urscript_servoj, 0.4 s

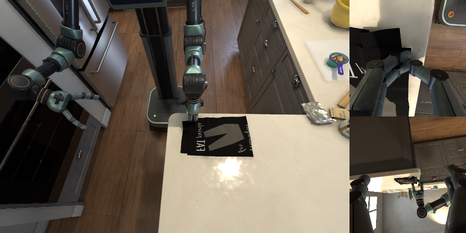R joints 27 19 81 66 -104 -164, 545 -202 1029, 1 72 -69, -100 6 5, 126, tips 0 -75 145, 12 74 147, -12 74 147. L joints 18 2 93 1 -109 0, 513 249 930, 3 1 -100, -100 0 -3, 0, tips 0 0 143, 12 -2 145, -12 -2 145. Torso joints 829. Camera 859 242 1586, -47 -11 -88, -6 99 -9
servoj([0.4641, 0.3387, 1.4158, 1.1547, -1.8138, -2.8655]) # right
rq_move(0) # right
set_thumb([0.000, -0.075, 0.145]) # right
set_index([0.012, 0.074, 0.147]) # right
set_middle([-0.012, 0.074, 0.147]) # right
servoj([0.3138, 0.0311, 1.6154, 0.0238, -1.8969, 0.0016]) # left
rq_move(255) # left
set_thumb([0.000, 0.000, 0.143]) # left
set_index([0.012, -0.002, 0.145]) # left
set_middle([-0.012, -0.002, 0.145]) # left
set_torso([0.829])

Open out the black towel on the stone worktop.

set_thumb([0.000, -0.076, 0.145]) # right
servoj([0.3163, 0.0306, 1.6148, 0.0234, -1.9025, 0.0018]) # left
set_thumb([0.000, -0.009, 0.139]) # left
set_index([0.012, 0.006, 0.142]) # left
set_middle([-0.012, 0.006, 0.142]) # left
